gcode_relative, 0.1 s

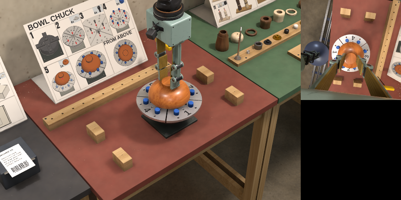R 577 347 187, 0 0 -100, 99 17 0, 48. Camera -531 977 1192, 67 -34 -65, -47 -88 -3

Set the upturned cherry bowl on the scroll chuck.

G91 G1 X0.0 Y0.0 Z-2.5 A0.0 B0.0 C0.0 S39.8
